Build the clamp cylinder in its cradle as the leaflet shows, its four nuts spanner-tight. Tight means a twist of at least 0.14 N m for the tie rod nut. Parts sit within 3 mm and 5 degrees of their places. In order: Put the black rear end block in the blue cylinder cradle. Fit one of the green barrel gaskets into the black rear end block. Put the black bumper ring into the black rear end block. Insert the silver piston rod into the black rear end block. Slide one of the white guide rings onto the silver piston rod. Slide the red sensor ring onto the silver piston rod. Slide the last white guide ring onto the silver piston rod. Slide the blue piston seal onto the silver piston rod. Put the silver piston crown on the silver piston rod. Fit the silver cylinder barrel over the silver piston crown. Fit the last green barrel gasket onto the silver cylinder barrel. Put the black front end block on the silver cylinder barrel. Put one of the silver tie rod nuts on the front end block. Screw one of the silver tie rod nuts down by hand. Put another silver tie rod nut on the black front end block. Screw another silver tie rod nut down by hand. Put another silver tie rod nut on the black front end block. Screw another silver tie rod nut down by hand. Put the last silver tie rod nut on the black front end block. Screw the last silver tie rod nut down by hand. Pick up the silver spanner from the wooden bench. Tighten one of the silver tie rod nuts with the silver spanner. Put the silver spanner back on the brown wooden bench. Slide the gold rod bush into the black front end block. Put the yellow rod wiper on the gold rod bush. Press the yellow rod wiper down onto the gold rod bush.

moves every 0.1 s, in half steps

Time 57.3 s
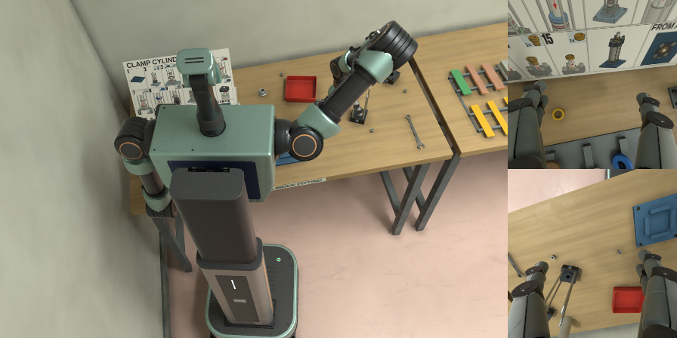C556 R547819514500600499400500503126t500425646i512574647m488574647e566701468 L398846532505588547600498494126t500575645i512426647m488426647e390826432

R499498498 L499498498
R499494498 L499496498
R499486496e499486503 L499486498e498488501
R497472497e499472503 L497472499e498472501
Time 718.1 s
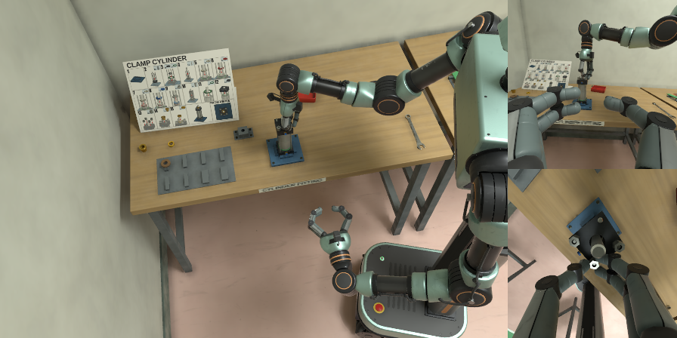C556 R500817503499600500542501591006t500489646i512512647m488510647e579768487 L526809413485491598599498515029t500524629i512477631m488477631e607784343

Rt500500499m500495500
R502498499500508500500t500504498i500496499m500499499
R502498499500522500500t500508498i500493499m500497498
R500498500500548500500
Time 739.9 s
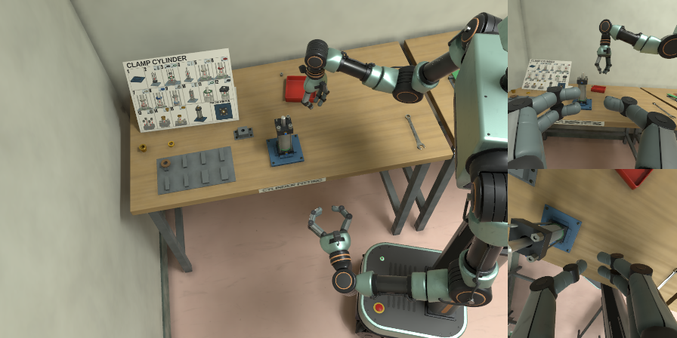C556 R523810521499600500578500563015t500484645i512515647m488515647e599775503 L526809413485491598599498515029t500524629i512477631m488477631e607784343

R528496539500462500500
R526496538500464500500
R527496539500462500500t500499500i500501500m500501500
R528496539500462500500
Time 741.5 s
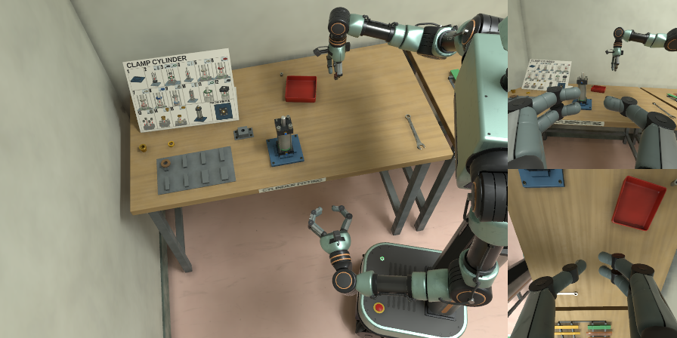C556 R545807554499600499475501597018t500482645i512517647m488517647e621761533 L526809413485491598599498515029t500524629i512477631m488477631e607784343

R521492541500464500500
R519492542500464500500
R516490541500462500500i500501500m500501500
R519490542500462500500
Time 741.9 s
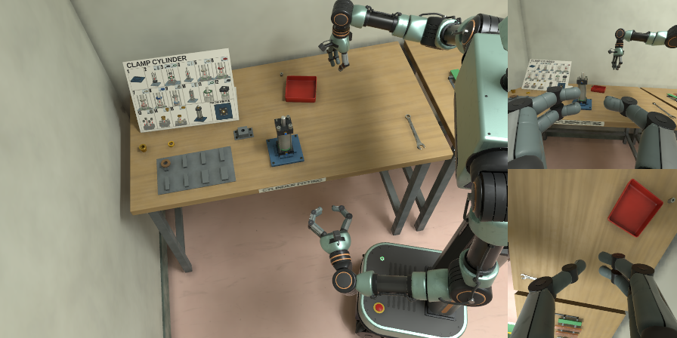C556 R549806563500600499450501586018t500482645i512517647m488517647e624755538 L526809413485491598599498515029t500524629i512477631m488477631e607784343

R520492540501462502500
R523494541501462502500
R525492540500462500500t500499500
R522492539500464500500
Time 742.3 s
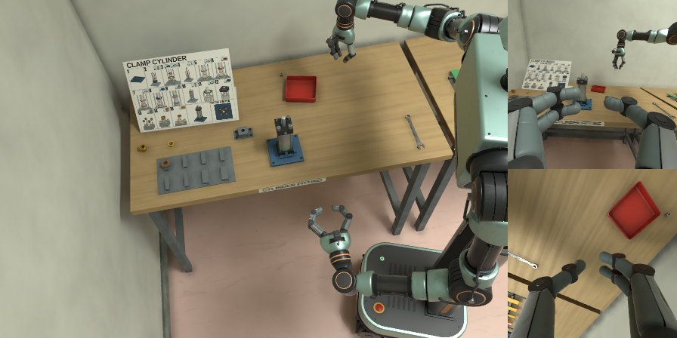C556 R554805572500600499428501570019t500482645i512518647m488518647e627750542 L526809413485491598599498515029t500524629i512477631m488477631e607784343

R520492538502464499500
R520492538502462499500
R520490538500462500500i500501500
R520490540500462500500
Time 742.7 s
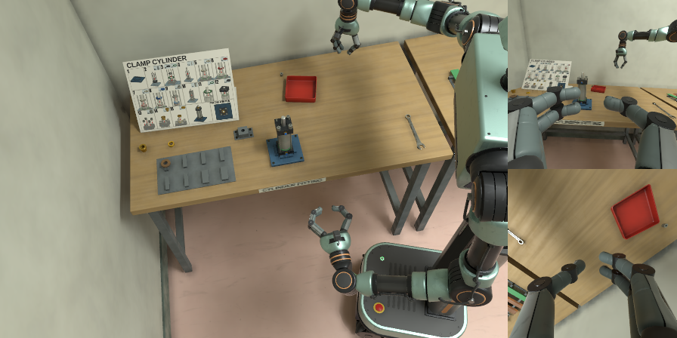C556 R558803580500600499412501548020t500481645i512518647m488518647e628746545 L526809413485491598599498515029t500524629i512477631m488477631e607784343

R518490538500462500500
R519490536500462500500
R519490536501464502500t500499500m500501500
R521494537503464501500
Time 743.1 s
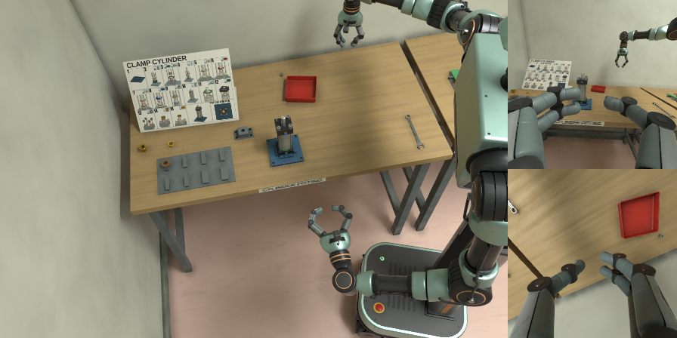C556 R562802589500600499403500523021t500481645i512518647m488518647e628743547 L526809413485491598599498515029t500524629i512477631m488477631e607784343

R521494537502466499500
R518494532500472500500
R513492525500478500500
R510492518502482499500
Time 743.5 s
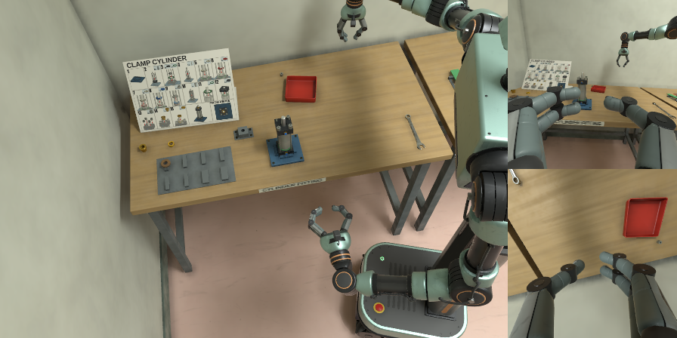C556 R565801595500600499400500503022t500480645i512518647m488519647e627741548 L526809413485491598599498515029t500524629i512477631m488477631e607784343

R508494510502486499500
R506496504
hold
hold
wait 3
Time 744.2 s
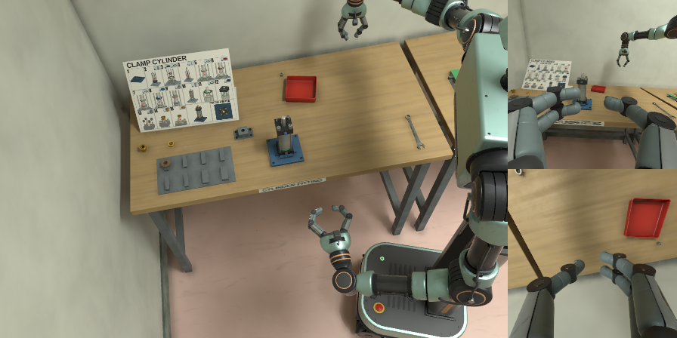C556 R566801597501600499400501499022t500480645i512518647m488519647e627741548 L526809413485491598599498515029t500524629i512477631m488477631e607784343

R502496493
hold
hold
hold
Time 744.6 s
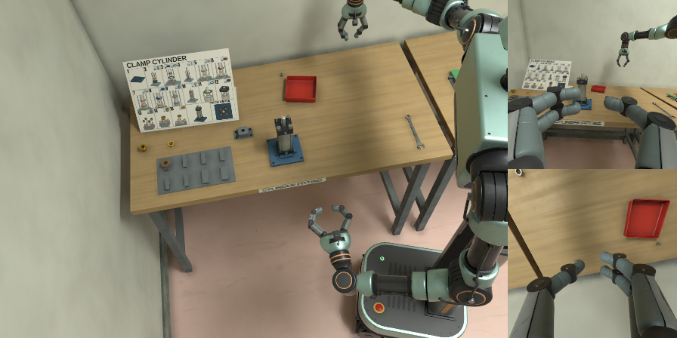C556 R566801596501600499400501499022t500480645i512518647m488519647e627740548 L526809413485491598599498515029t500524629i512477631m488477631e607784343

B503500500
R501496497 B511501500
B522503500
B534505500
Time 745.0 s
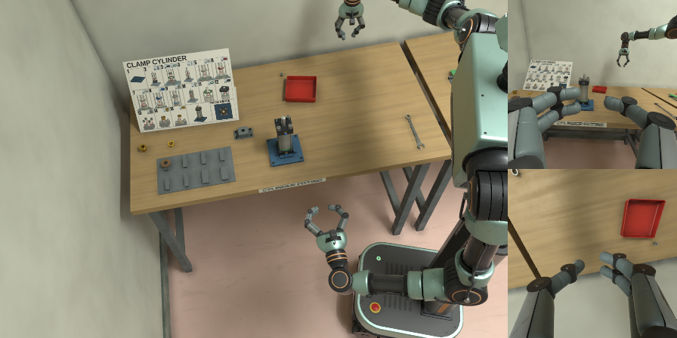C556 R561800597500600499400500499022t500480645i512518647m488519647e623741548 L522808413485491598599499515029t500524629i512477631m488477631e603784344

B545506500
B553506501
B559507501
B562508500
